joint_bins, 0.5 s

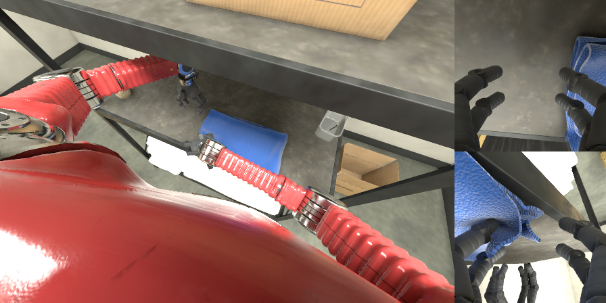R joints 33 -7 -85 82 8 -56 -46, 339 293 901, 37 57 -74, -77 63 10, 70, tips 19 -44 148, 18 41 147, -18 41 147, -18 -41 147. L joints 46 54 -59 86 -116 81 -60, 497 405 927, 1 4 -100, 5 -100 -4, 66, tips 19 41 147, 18 -40 147, -18 -41 147, -18 41 147. Torso joints 610. Head 25 63. Camera 71 26 1514, 41 19 -89, 42 -91 0

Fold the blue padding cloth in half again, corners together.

136 129 122 140 147 126 111 132 128 130 127 128 128 128 128 128 128 128 128 128 128 128 128 128 128 128 128 132 128 128 128 128 128 128 128 128 128 128 128 128 128 128 128
